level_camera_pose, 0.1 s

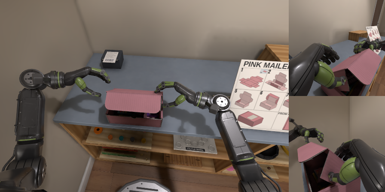R 69 441 356, -87 49 -6, -39 -62 68, 48, tips 14 16 124, 21 79 125, 4 79 125, -12 78 122, -27 80 109. L -165 391 371, 75 63 -18, -51 40 -76, 49, tips 15 -15 124, 21 -79 125, 4 -79 125, -12 -79 122, -27 -81 109. Base. Head 6 50. Camera 575, 0 77 64, 100 0 0
R517610339413549494461438568048t500500500i500500500m500500500r500500500l500500500 L459598343575563482449540424049t500500500i500500500m500500500r500500500l500500500 B500500500 E500500

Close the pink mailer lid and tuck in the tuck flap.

R517610339413549494460438568046t501500501i500497500m500499500 L460593342569572488451533420051t500502500m500499500r500498500l500499500
